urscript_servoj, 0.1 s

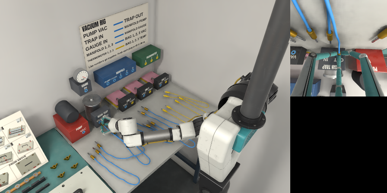R joints 24 10 -54 78 -25 -59 8, 707 -34 43, 80 -7 -59, 35 86 37, 9, tips 0 -12 199, 12 9 201, -5 4 197. Torso joints 532. Base. Camera -149 555 1101, 51 -57 -64, -74 -67 0
servoj([0.4212, 0.1702, -0.9492, 1.3693, -0.4348, -1.0319, 0.1336])
rq_move(242)
set_thumb([0.000, -0.012, 0.199])
set_index([0.012, 0.009, 0.201])
set_middle([-0.005, 0.004, 0.197])
set_torso([0.532])
set_base([0.000, 0.000, 0.0000])

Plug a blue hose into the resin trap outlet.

servoj([0.4201, 0.1704, -0.9496, 1.3704, -0.4314, -1.0339, 0.1318])
rq_move(236)
set_thumb([0.000, -0.014, 0.199])
set_index([0.014, 0.009, 0.200])
set_middle([-0.007, 0.005, 0.198])
